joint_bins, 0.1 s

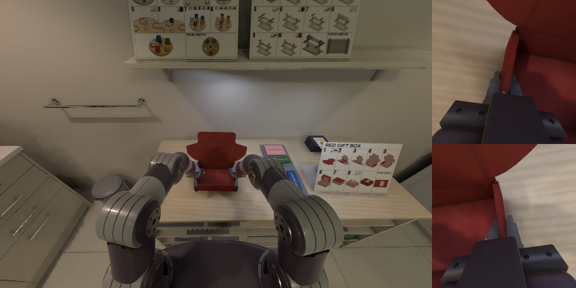R joints -11 23 72 54 -57 8 66, 543 -126 33, 46 -4 -89, -2 -100 3, 15. L joints -11 29 62 60 -58 5 67, 546 113 25, 44 -1 -90, -2 -100 0, 18. Torso joints 701. Base. Camera 20 -1 802, 72 0 -69, -1 -100 0

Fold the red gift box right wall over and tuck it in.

128 132 126 128 117 128 140 24 128 128 128 128 128 128 128 48 128 128 128 128
